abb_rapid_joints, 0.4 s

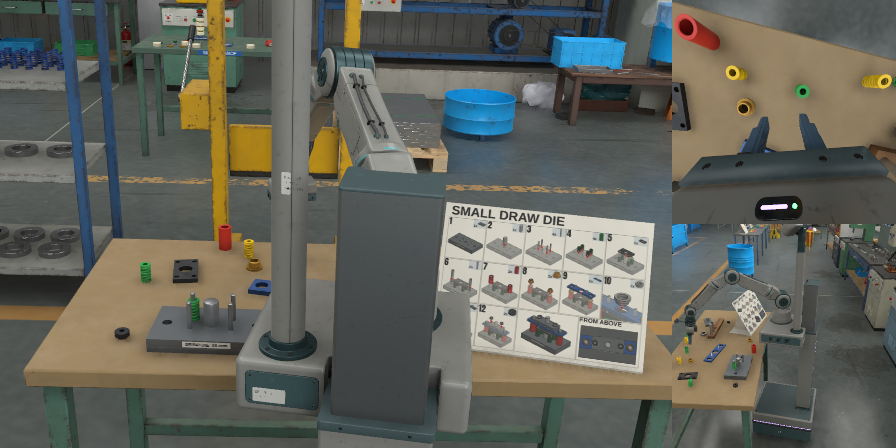R joints -23 57 7 76 -9 40 6, 640 297 113, 12 6 -99, 46 -89 0, 43. Torso joints 615. Base. Camera -1068 -55 809, 92 13 -37, 15 -99 3
MoveAbsJ [-22.8,56.6,7.2,76.3,-9.2,39.6,5.7], vmax, fine, tool0;
g_MoveTo 43.2;
Set_torso [614.9];
Set_base [0.0,0.0,0.0];

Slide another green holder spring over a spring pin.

MoveAbsJ [-20.6,63.2,6.1,66.6,-8.1,40.7,6.3], vmax, fine, tool0;
Set_base [0.2,0.0,0.0];
